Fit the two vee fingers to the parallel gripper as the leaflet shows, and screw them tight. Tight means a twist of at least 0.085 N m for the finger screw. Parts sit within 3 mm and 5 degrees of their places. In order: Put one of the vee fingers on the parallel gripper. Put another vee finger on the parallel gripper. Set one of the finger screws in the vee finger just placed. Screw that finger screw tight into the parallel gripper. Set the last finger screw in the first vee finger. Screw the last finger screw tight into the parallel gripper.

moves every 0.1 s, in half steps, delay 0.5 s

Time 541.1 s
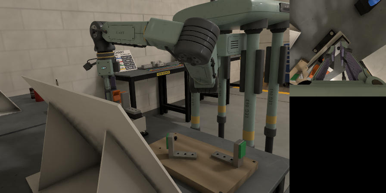C514 R464550441500600500490500599014e532504383

R500500500500500500486
hold
hold
hold
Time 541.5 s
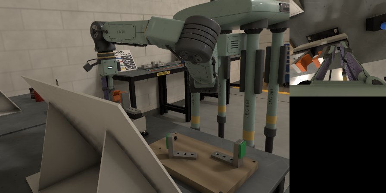C514 R464550441500600500457500590014e534502384

hold
hold
hold
hold
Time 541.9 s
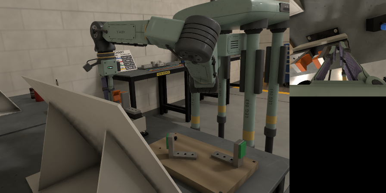C514 R464550441500600500457500590006e533502384

R501498498500510500500
R501498498500520500500
R501498498500524500500
R501498498500524500500
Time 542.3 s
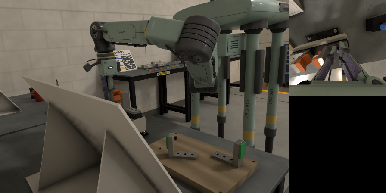C514 R464550441500600500457500590005e534502384

R501500498498524499500
R501500498498522499500
R501500498500518500500
R501500498500514500500
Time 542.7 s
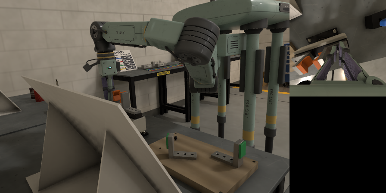C514 R464550441500600501465499594004e533503384

R501500498500510500500
R501500498500508500500
R501500498498508499500
R501500498498508499500
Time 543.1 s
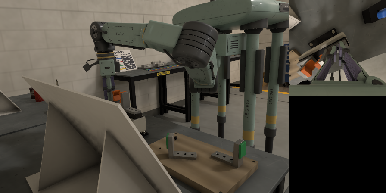C514 R464550441500600500481500598004e532505383

R501500498500510500500
R501500498500510500500
R501500498500508500500
R500500500498508499500
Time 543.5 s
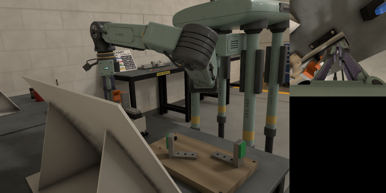C514 R464550441500600501487499599004e532507383

R500500500498510499500
R501500498500510500500
R501500498500508500500
R500500500500500500500
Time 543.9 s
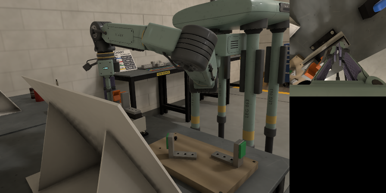C514 R464550441500600501493499600004e531507382

hold
hold
hold
hold
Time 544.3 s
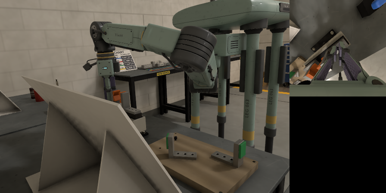C514 R464550441500600500499500600004e530508382

R500500500500510500500
R500500500500520500500
R500500500500524500500
R500500500500524500500
R500500500500518500500
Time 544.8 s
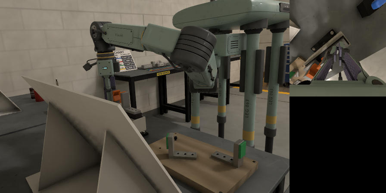C514 R464550441500600500498500600004e530508382

R500500500500512500500
R500500500500510500500
R500500500500510500500
R500500500500508500500
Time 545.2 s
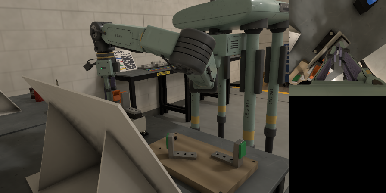C514 R464550441500600500512500599004e530509382

R500500500500508500500
R500500500500510500500
R500500500500510500500
R500500500500500500500
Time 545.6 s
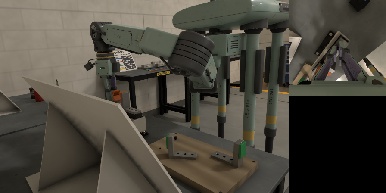C514 R464550441500600500521500598004e529511382

hold
hold
hold
hold
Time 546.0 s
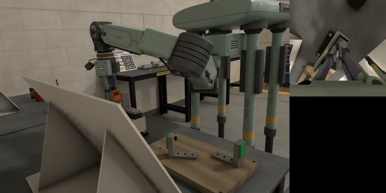C514 R464550441500600500527500596004e528511382

R500500500500500500514
R500500500500500500508
hold
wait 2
R500492500
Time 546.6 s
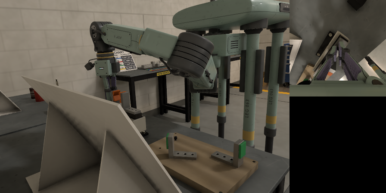C514 R464550441500600500526500597004e528511382

R500478500
R500466500
R500458500
R499456502
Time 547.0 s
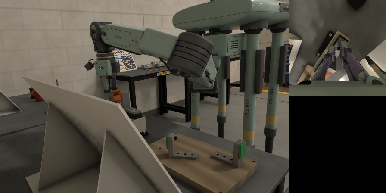C514 R464550441500600500526500597014e528511382

R500456500
R500460500
R500462500
R500476500
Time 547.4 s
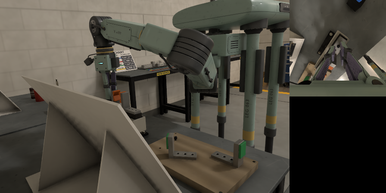C514 R464544441500600500526500597014e528509382

R498490499
hold
hold
R502500499
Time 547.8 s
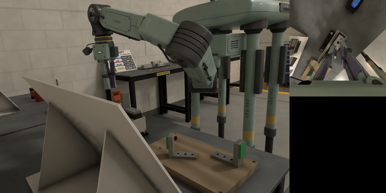C514 R464535441500600500526500597014e528505385

R510500493500506500500
R520500487500512500500
R530500482500514500500
R538500476500516500500
R548502470500518500500e557502483
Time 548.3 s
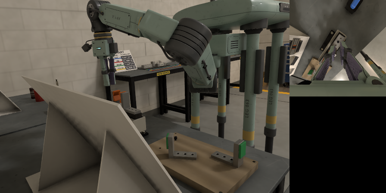C514 R464533441500600500526500597014e528503386

R554502465500518500505e569498482
R559500461501518498500e571504483
R562500457501520498500e580504488
R568504453501520498496e590506490
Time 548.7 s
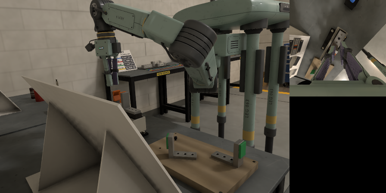C514 R469533438500600500534500594014e533506382

R570510451498520499500e599502495
R568520451500520500500e607500504
R567528448501520498500e609504510
R564534450501520498500e600514514
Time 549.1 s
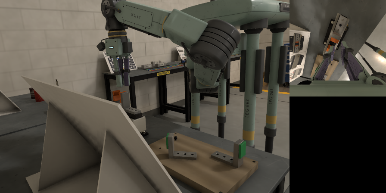C514 R479533431500600500545500589019e545506379

R562540451500520500500e600512522
R560542451498518499500e599506530
R558540450499518498505e587516529
R551542454501516498500e577518528
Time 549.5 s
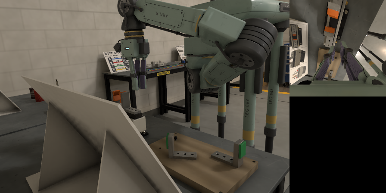C514 R494535421499600500558500581015e567507378

R546546457500514500503e567520527
R537548467500512500500e558508529
R526552476498510499500e543506525
R515552485
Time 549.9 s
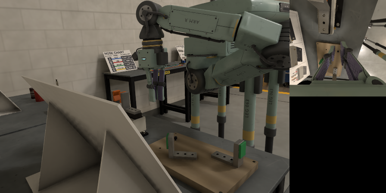C514 R509545408500600500571500571015e594511384

R506548493
R503540497
R500528500500500500504
R500514500
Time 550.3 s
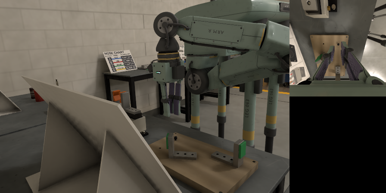C514 R518554401500600501577500564019e605514389

hold
R500500500500500500497
hold
hold
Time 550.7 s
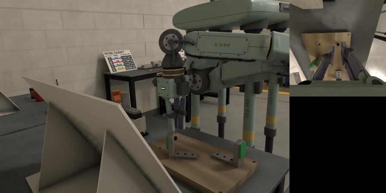C514 R520564399500600500579500562019e608518390

hold
hold
R500504500
R498508499
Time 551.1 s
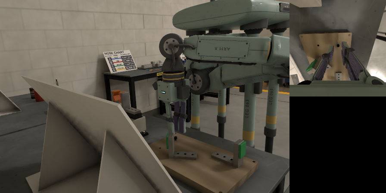C514 R520566399500600500579500562023e609519390

R498512501
R499514502
R500516500
R500514500
R500510500
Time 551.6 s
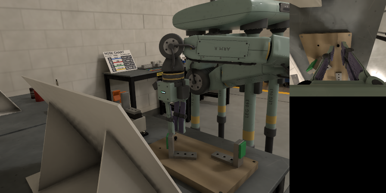C514 R520566399500600500579500562020e608519390

R500508500
hold
hold
R500500500500500500480
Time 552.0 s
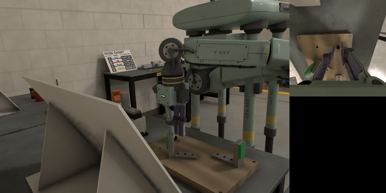C514 R519569399500600500579500562020e608520389

hold
hold
hold
hold
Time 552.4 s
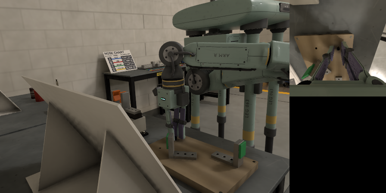C514 R519571399500600500579500562020e608521389

hold
hold
hold
R500492500
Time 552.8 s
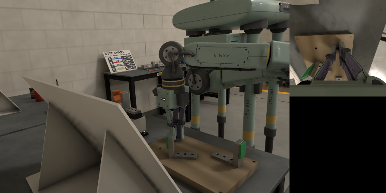C514 R519571399500600500579500562007e608521389

R500484500
R500474500
R500470500
R500466500
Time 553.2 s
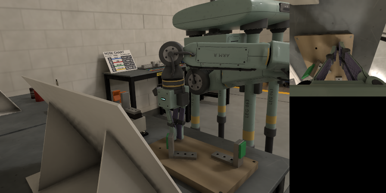C514 R519571399500600500579500562005e608521389

R498460501
R495456503
R493454504
R488452505
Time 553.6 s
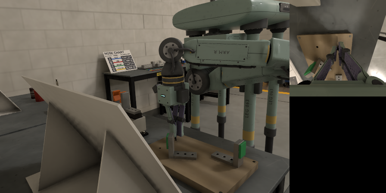C514 R519567399500600500579500562005e608519389

R483448508
R476450512
R471452515e467460499
R464458517
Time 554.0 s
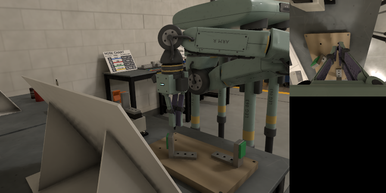C514 R519559399500600500579500562005e607516390

R457460519e449478483
R453470520e439496472
R453478520
R452486524
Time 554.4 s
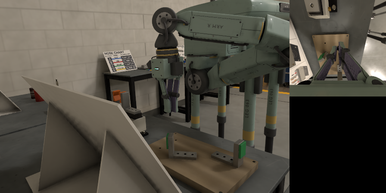C514 R515548401500600500579500562005e602509389

R451494526
R452500524
R455500520
R459500521e451502488
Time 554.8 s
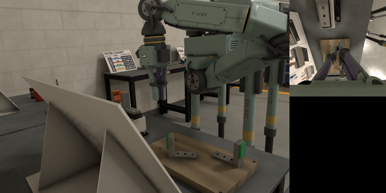C514 R507540405500600500579500562005e591504386

R463500519e448518479
R471508515
R478516510
R488520507
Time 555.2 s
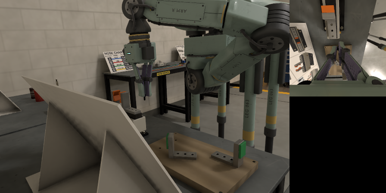C514 R496538410501600500579499562005e579499385

R495516505
R498510501
hold
hold
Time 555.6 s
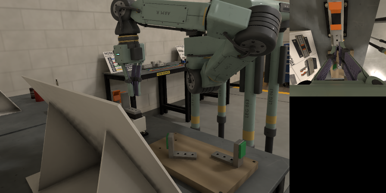C514 R488538414501600500579500562005e569500382

hold
R500502500
R499504502
R499508502
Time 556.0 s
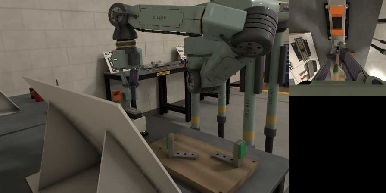C514 R486542415500600500579500562005e567500381

R498510501
R498512499
R500510500
R500510500
R500510500
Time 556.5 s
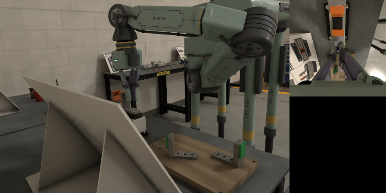C514 R486543415500600500579500562005e567501381

R500508500
R500506500
R500506500
R500506500
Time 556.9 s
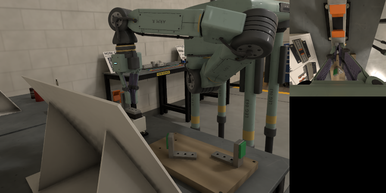C514 R486545415500600500579500562005e567501381

R500500500
hold
hold
hold
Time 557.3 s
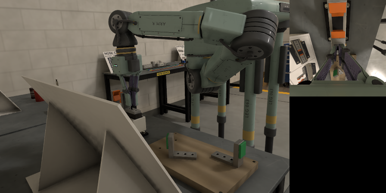C514 R486547415500600500579500562005e567502381

hold
hold
hold
hold
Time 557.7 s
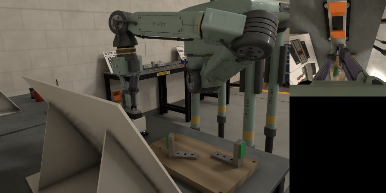C514 R486547415500600500579500562004e567502381

R501500498
hold
R501502498
hold
R502504501
R500506500
R500506500
hold
R500504500
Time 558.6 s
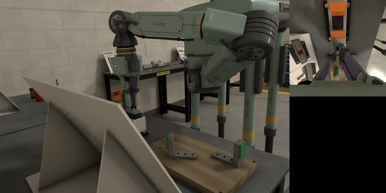C514 R486547415500600500579500562004e567502380

R500504500
R501504498
R501504498
R500500500
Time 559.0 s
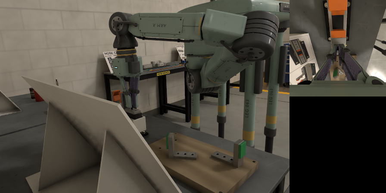C514 R486548415500600500579500562004e568503380

hold
hold
R501500498
hold
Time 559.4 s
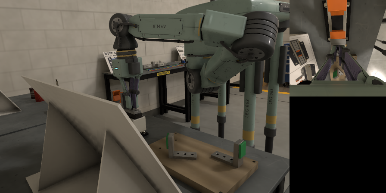C514 R486549415500600500579500562005e568503380

hold
R501500498500504500500
R501500498500522500500
R500502500498544499500
R500502500498558501500
R500502500500564500500
R500502500500570500500e485532487
R500502500500574500500e497508497
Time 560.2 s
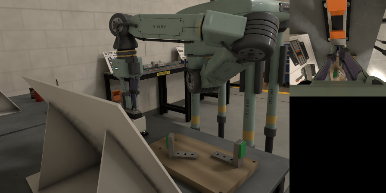C514 R486549415500600500579500561004e568503380

R500502500500576500500e497506497
R500502500500578500500e502498501
R500502500500580500500e498504499
R502502501500580500500e502498501
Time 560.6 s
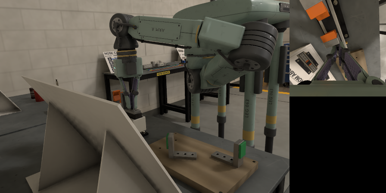C514 R486549415500600500597500525004e564510377

R502502501500580500500e498504499
R502502501500578500500e501496502
R502502501500576500500e498504499
R502502501500574500500e498504499
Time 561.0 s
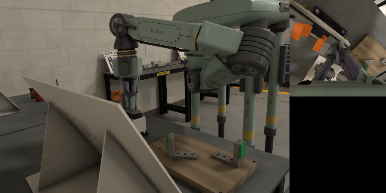C514 R486549416500600500595500469004e564511376

R502502501501570498500e498502499
R502502501500566500500
R502502501500560500500
R502502501500552500500e493510496
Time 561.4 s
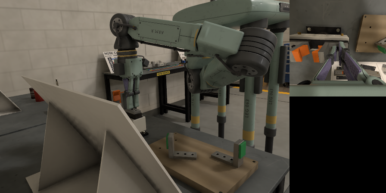C514 R486549416500600500561500421004e564511376

R502502501500532500500
hold
hold
R500500500500500500500
